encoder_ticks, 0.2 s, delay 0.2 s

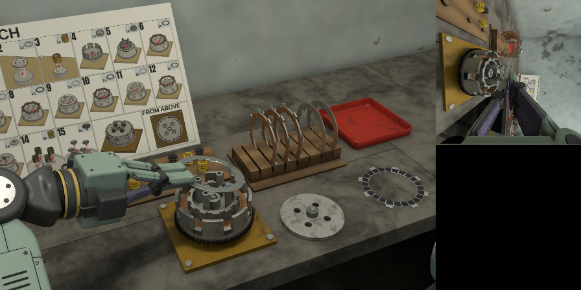R joints -80 61 60 100 44 93 -32, 634 87 133, 3 -96 -28, 1 -28 96, 1. Torso joints 564. Base. Camera 167 286 538, 71 -41 -57, -51 -86 -3
1133,2747,2726,3190,2550,3109,1683,1,564,0,0,2048

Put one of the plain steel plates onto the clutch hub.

1137,2741,2733,3186,2555,3115,1694,0,564,0,0,2048
